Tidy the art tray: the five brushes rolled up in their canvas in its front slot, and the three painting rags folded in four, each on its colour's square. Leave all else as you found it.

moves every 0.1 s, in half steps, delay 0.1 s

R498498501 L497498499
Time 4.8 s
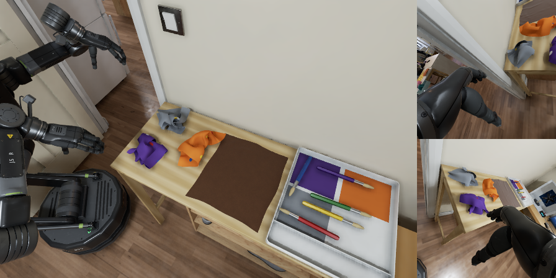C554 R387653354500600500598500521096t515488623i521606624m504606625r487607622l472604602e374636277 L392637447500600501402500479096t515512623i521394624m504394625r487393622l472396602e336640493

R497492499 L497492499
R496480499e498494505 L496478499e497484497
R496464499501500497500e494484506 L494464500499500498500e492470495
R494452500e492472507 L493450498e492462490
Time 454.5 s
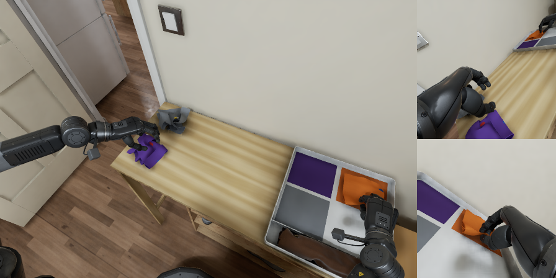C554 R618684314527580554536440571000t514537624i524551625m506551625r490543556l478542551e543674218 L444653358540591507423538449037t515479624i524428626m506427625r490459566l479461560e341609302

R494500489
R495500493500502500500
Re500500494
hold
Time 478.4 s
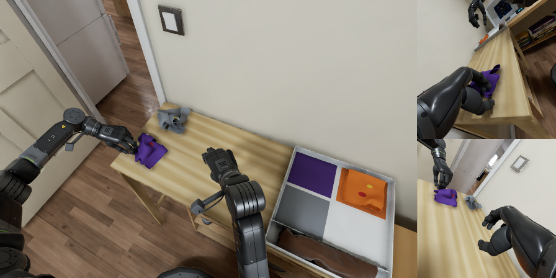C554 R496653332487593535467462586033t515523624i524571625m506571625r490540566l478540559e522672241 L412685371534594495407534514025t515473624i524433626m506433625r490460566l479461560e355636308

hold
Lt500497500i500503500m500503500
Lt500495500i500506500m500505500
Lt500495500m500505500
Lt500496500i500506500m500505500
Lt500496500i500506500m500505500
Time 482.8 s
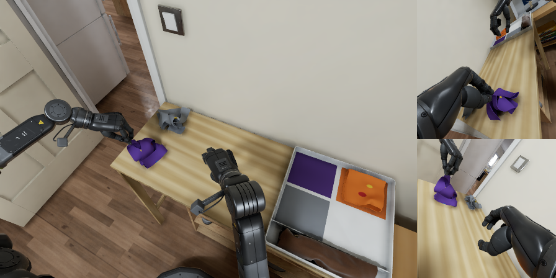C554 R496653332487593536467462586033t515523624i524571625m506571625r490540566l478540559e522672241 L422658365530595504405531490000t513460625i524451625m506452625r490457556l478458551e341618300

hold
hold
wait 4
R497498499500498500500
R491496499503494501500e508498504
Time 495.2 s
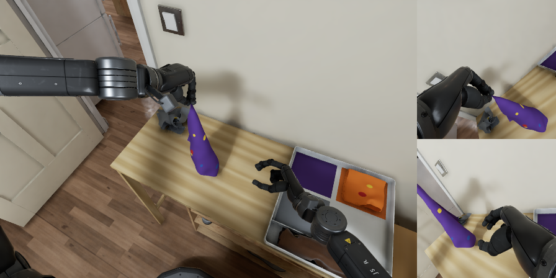C554 R531656327416542534532487594033t515523624i524571625m506571625r490540566l478540559e583621215 L484603356516597520440526424000t512460625i524453625m506452625r490457556l478458551e387545307

hold
hold
hold
hold
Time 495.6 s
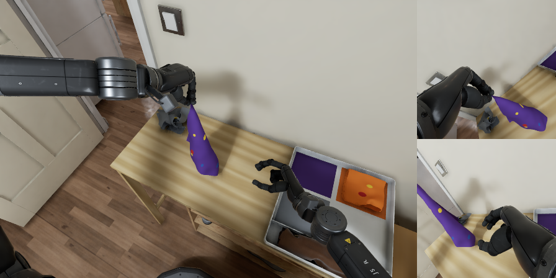C554 R531656327416542534532487594033t515523624i524571625m506571625r490540566l478540559e583621215 L484603356516597520440526424000t512460625i524452625m506452625r490457556l478458551e387545307

hold
hold
hold
hold
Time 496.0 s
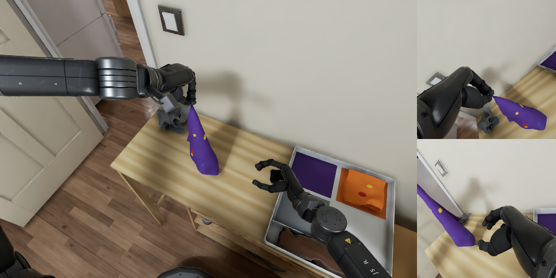C554 R531656327416542534532487594033t515523624i524571625m506571625r490540566l478540559e583621215 L484603356516597520440526424000t512460625i524452625m506452625r490457556l478458551e387545307

L497496499500506500500e490512508
L497496499500514500500e481524518
L496496499500522500500e471538525
L496496499500526500500e468546531
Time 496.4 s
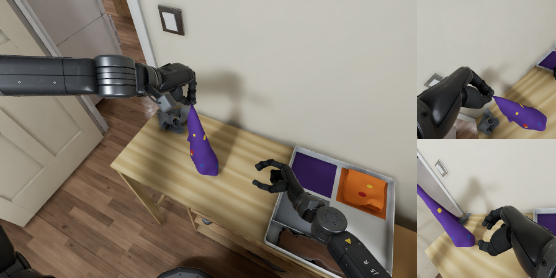C554 R531656327416542534532487594033t515523624i524571625m506571625r490540566l478540559e583621215 L484603356517597520436526427000t512460625i524453625m506452625r490457556l478458551e385547308

L496498499499528498500e468550531
L497496499501530497500
L497496499502530499500
L497496499500528500500
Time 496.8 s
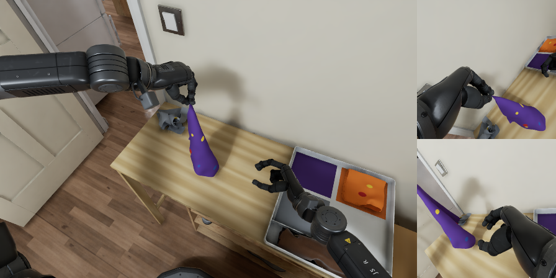C554 R531656327416542534532487594033t515523624i524571625m506571625r490540566l478540559e583621215 L484603356521597516423526442000t512460625i524452625m506452625r490457556l478458551e378556314

L497498499500528500500
L498498501500528500500
L497498499500530500500
L497496499500530500500
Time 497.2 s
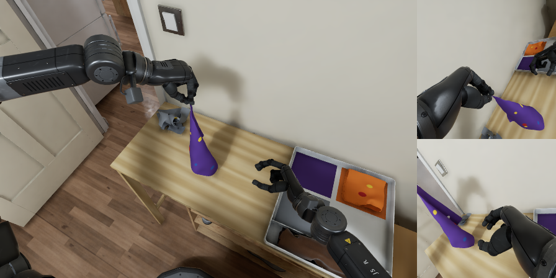C554 R531656327416542534532487594033t515523624i524571625m506571625r490540566l478540559e583621215 L483602356523597511412526460000t512460625i524453625m506452625r490457556l478458551e376563318

L497496499500528500500
L499496498500528500500
L499498498500528500500
L499498498500530500500
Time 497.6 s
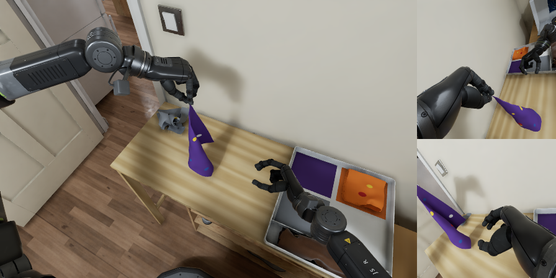C554 R531656327416542534532487594033t515523624i524571625m506571625r490540566l478540559e583621215 L483602356525597506406526480000t512460625i524453625m506452625r490457556l478458551e376570322

L500496500499530498500
L500496500499528498500
L499498498500528500500
L499498498500530500500
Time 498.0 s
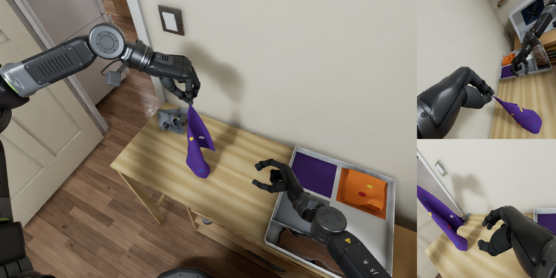C554 R531656327416542534532487594033t515523624i524571625m506571625r490540566l478540559e583621215 L483602356526596500404526501000t512460625i524452625m506452625r490457556l478458551e380575325

L499496498500528500500
L499496498500528500500
L499496498500528500500
L498498501500528500500
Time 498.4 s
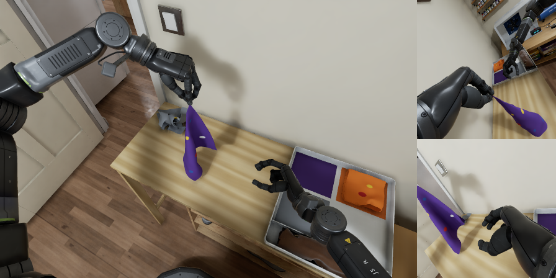C554 R531656327416542534532487594033t515523624i524571625m506571625r490540566l478540559e583621215 L483602356526596494406526521000t512460625i524452625m506452625r490457556l478458551e385578328

L498496501500528500500
L499496498501528502500e540494505
L499496498501526502500
L499496498500524500500e537492502
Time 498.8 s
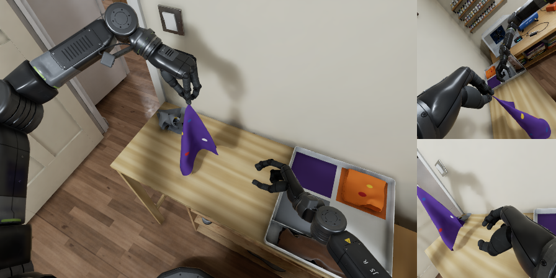C554 R531656327416542534532487594033t515523624i524571625m506571625r490540566l478540559e583621215 L483602356524596489413526541000t512460625i524452625m506452625r490457556l478458551e393579330

L499500498500518500500
L497498499500512500500
L497498499500506500500
hold
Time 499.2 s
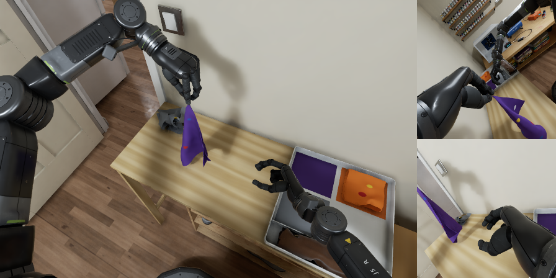C554 R531656327416542534532487594033t515523624i524571625m506571625r490540566l478540559e583621215 L483601356522596486419526553000t512460625i524452625m506452625r490457556l478458551e399578330

hold
hold
hold
hold
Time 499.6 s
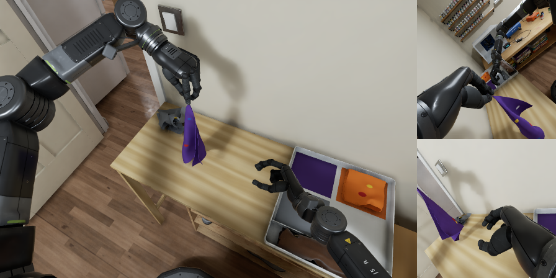C554 R531656327416542534532487594033t515523624i524571625m506571625r490540566l478540559e583621215 L483601356522596486420526553000t512460625i524452625m506452625r490457556l478458551e399578330

hold
hold
hold
hold
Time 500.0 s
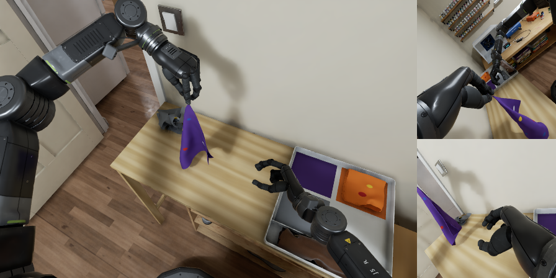C554 R531656327416542534532487594033t515523624i524571625m506571625r490540566l478540559e583621215 L483601356522597486420526553000t512460625i524452625m506452625r490457556l478458551e399578330

hold
hold
hold
hold
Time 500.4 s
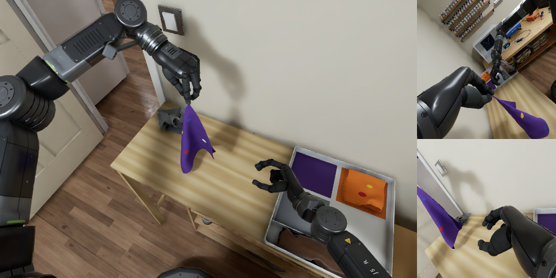C554 R531656327416542534532487594033t515523624i524571625m506571625r490540566l478540559e583621215 L483601356522597486420526553000t512460625i524452625m506452625r490457556l478458551e399578330

hold
hold
hold
hold
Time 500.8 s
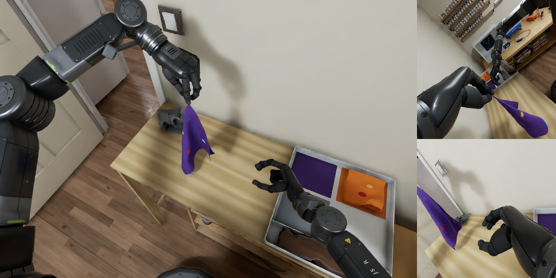C554 R531656327416542534532487594033t515523624i524571625m506571625r490540566l478540559e583621215 L483601356522597486420526553000t512460625i524452625m506452625r490457556l478458551e399578330

hold
hold
hold
hold
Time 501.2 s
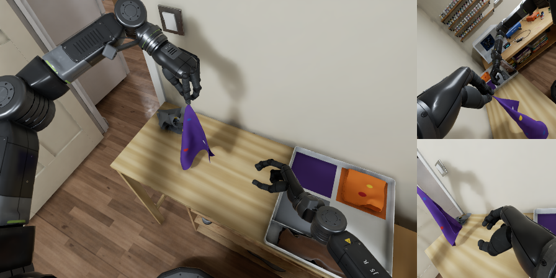C554 R531656327416542534532487594033t515523624i524571625m506571625r490540566l478540559e583621215 L483601356522597486420526553000t512460625i524452625m506452625r490457556l478458551e399578330

hold
hold
hold
hold
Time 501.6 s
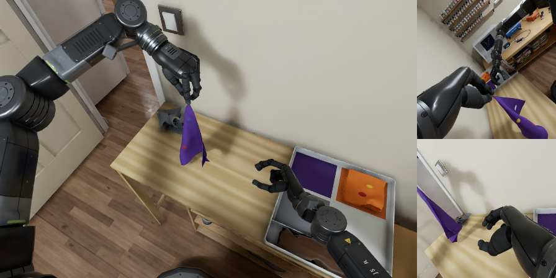C554 R531656327416542534532487594033t515523624i524571625m506571625r490540566l478540559e583621215 L483601356522597486420526553000t512460625i524452625m506452625r490457556l478458551e399578330

hold
hold
hold
hold
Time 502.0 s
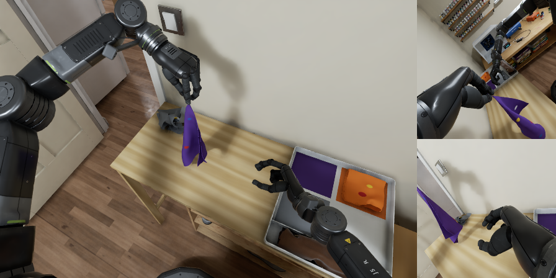C554 R531656327416542534532487594033t515523624i524571625m506571625r490540566l478540559e583621215 L483601356522597486420526553000t512460625i524452625m506452625r490457556l478458551e399578330

hold
hold
hold
hold
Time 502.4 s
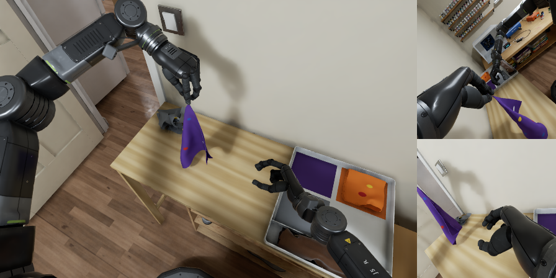C554 R531656327416542534532487594033t515523624i524571625m506571625r490540566l478540559e583621215 L483601356522597486420526553000t512460625i524452625m506452625r490457556l478458551e399578330

hold
hold
hold
hold
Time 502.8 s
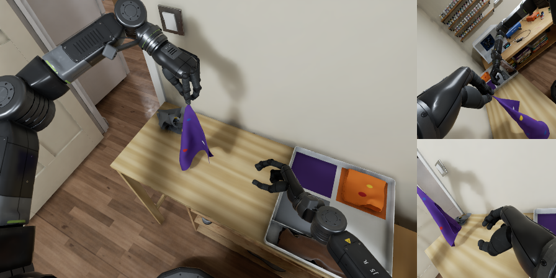C554 R531656327416542534532487594033t515523624i524571625m506571625r490540566l478540559e583621215 L483601356522597486420526553000t512460625i524452625m506452625r490457556l478458551e399578330

hold
hold
hold
hold
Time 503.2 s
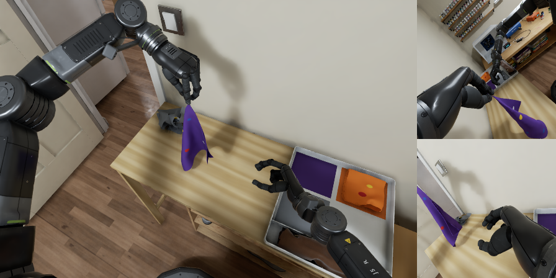C554 R531656327416542534532487594033t515523624i524571625m506571625r490540566l478540559e583621215 L483601356522597486420526553000t512460625i524452625m506452625r490457556l478458551e399578330

hold
hold
hold
hold
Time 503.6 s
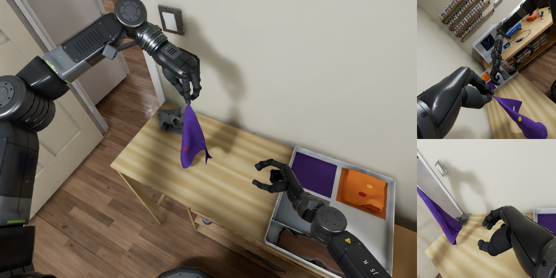C554 R531656327416542534532487594033t515523624i524571625m506571625r490540566l478540559e583621215 L483601356522597486420526553000t512460625i524452625m506452625r490457556l478458551e399578330

hold
hold
hold
hold
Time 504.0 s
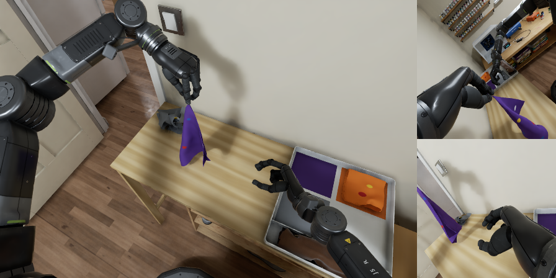C554 R531656327416542534532487594033t515523624i524571625m506571625r490540566l478540559e583621215 L483601356522597486420526553000t512460625i524452625m506452625r490457556l478458551e399578330

hold
hold
hold
hold
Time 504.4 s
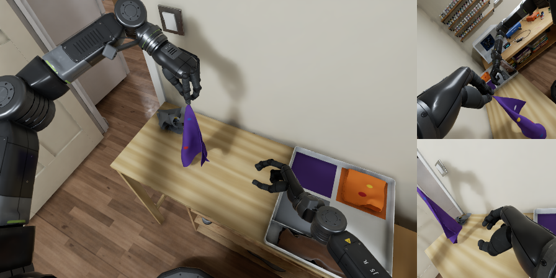C554 R531656327416542534532487594033t515523624i524571625m506571625r490540566l478540559e583621215 L483601356522597486420526553000t512460625i524452625m506452625r490457556l478458551e399578330

hold
hold
hold
hold
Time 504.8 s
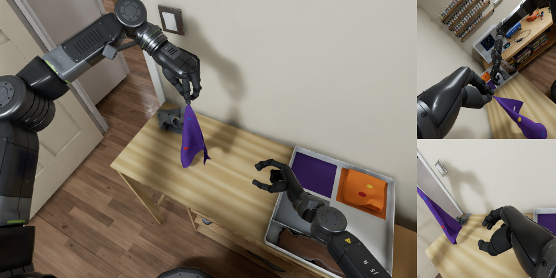C554 R531656327416542534532487594033t515523624i524571625m506571625r490540566l478540559e583621215 L483601356522597486420526553000t512460625i524452625m506452625r490457556l478458551e399578330

hold
hold
hold
hold
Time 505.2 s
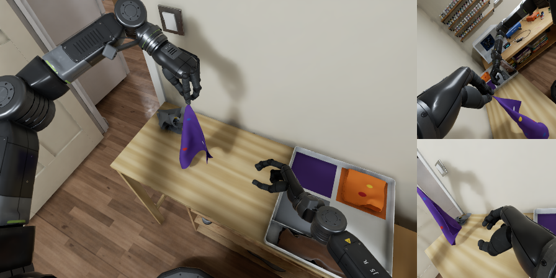C554 R531656327416542534532487594033t515523624i524571625m506571625r490540566l478540559e583621215 L483601356522597486420526553000t512460625i524452625m506452625r490457556l478458551e399578330

hold
hold
hold
hold
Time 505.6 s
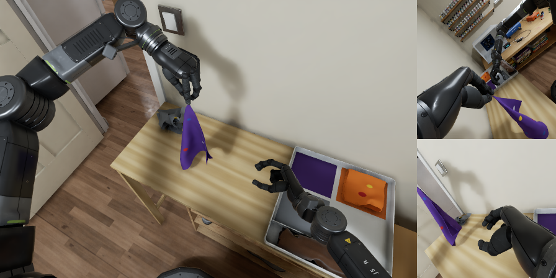C554 R531656327416542534532487594033t515523624i524571625m506571625r490540566l478540559e583621215 L483601356522597486420526553000t512460625i524452625m506452625r490457556l478458551e399578330

hold
hold
hold
hold
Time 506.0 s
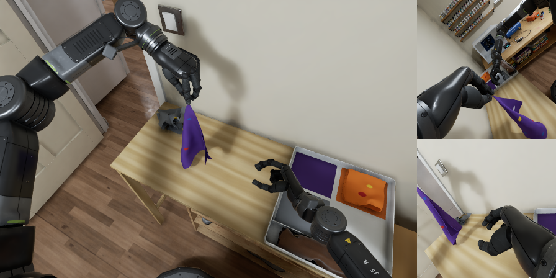C554 R531656327416542534532487594033t515523624i524571625m506571625r490540566l478540559e583621215 L483601356522597486420526553000t512460625i524452625m506452625r490457556l478458551e399578330

hold
hold
hold
hold
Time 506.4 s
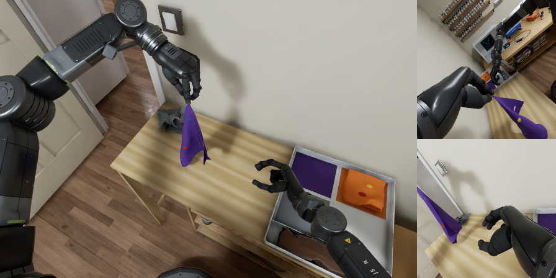C554 R531656327416542534532487594033t515523624i524571625m506571625r490540566l478540559e583621215 L483601356522597486420526553000t512460625i524452625m506452625r490457556l478458551e399578330

hold
hold
hold
hold
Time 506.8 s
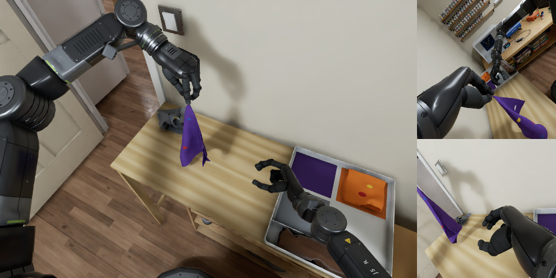C554 R531656327416542534532487594033t515523624i524571625m506571625r490540566l478540559e583621215 L483601356522597486420526553000t512460625i524452625m506452625r490457556l478458551e399578330

hold
hold
hold
hold
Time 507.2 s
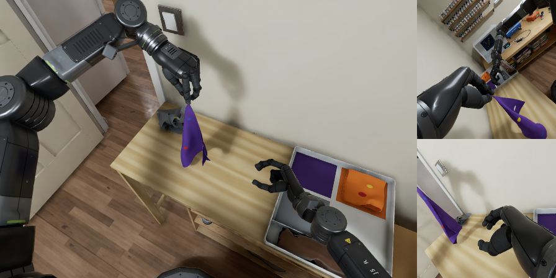C554 R531656327416542534532487594033t515523624i524571625m506571625r490540566l478540559e583621215 L483601356522597486420526553000t512460625i524452625m506452625r490457556l478458551e399578330

hold
hold
hold
hold
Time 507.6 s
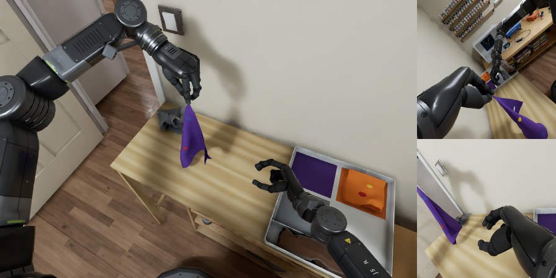C554 R531656327416542534532487594033t515523624i524571625m506571625r490540566l478540559e583621215 L483601356522597486420526553000t512460625i524452625m506452625r490457556l478458551e399578330

hold
hold
hold
hold
R490496495501508502500t500501500m500499500
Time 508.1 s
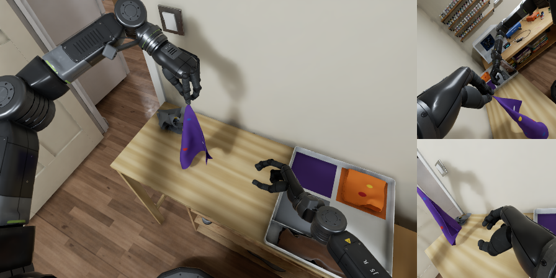C554 R531656327416542534532487594033t515523624i524571625m506571625r490540566l478540559e583621215 L483601356522597486420526553000t512460625i524452625m506452625r490457556l478458551e399578330

R480496492501516502500i500501500m500500501
R470494487499524503500t501505499i500499500m500498499r500500499l501500500
R464492488498528505500t500501500m500498500r500500501l501499501
R461494486498530505500i499500500r500500501e495528491
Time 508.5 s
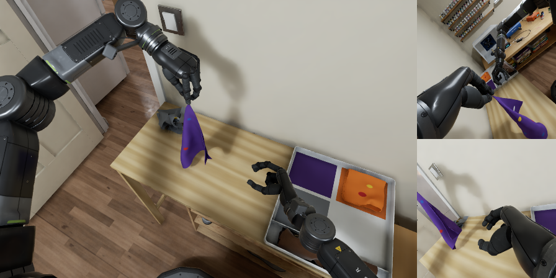C554 R527655326421540545544488589030t515525624i524571625m506570625r490540565l479540559e583622213 L483601356522597486420526553000t512460625i524452625m506452625r490457556l478458551e399578330

R461494486498530505500t500504500i500499500m500498500r500500499l500500499 L497498499
R461496486498530505500t500500501m500499500r500501500l500501500
R462494488498530505500t500501500i500500501
R460494489498530505500t500504499i500497500m500497499r500500499l500500499
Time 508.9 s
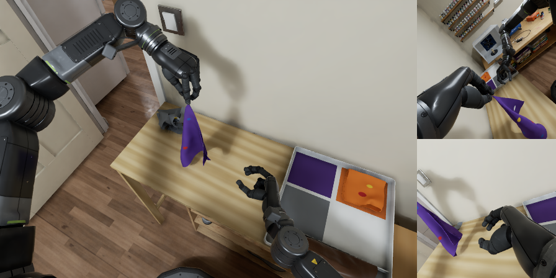C554 R519654324431539561564492577027t515526624i524570625m506568625r490540566l479539559e582628212 L483601356522597486420526553000t512460625i524452625m506452625r490457556l478458551e399578330

R461494491500530506500t499500500i500501500m500501500r500499500l500499500
R460494500502530506500t500499501i500498500m500501501
R456494507502532506500t500497501r500500501e451566554
R454494514501532504500e440568562
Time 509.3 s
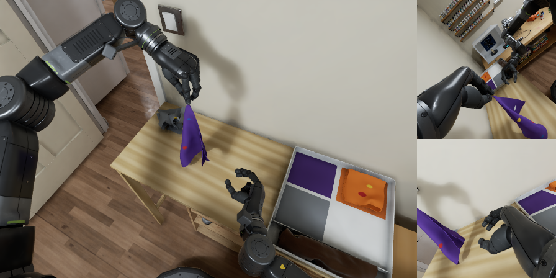C554 R511653324445536575579495560027t515526625i524569625m506568625r490540566l479539559e577638219 L483601356522597486420526553000t512460625i524452625m506452625r490457556l478458551e399578330

R451496518501532504500e433562569
R454496519504530505500e428554571
R456498518504530505500e426546567
R459500517502528506500e424540559
